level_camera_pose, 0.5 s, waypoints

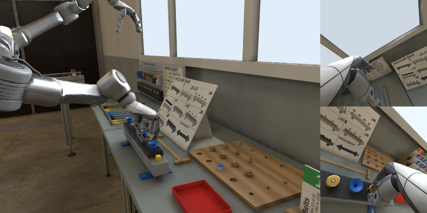R -59 320 814, -3 100 -1, 100 3 0, 12, tips 15 32 134, 16 71 136, 7 48 69, -11 46 60. L -159 -91 1338, 0 100 0, -84 0 -54, 104, tips 9 10 133, 25 -112 135, 6 -113 135, -11 -113 131. Camera 415, -1 24 97, 100 5 0
R485580454497600499600503500012t500500500i500500500m500500500r500500500 L460477584500600500416500446104t500500500i500500500m500500500r500500500

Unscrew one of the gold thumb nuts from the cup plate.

R485580454499600500593501536000t500508498i501491498
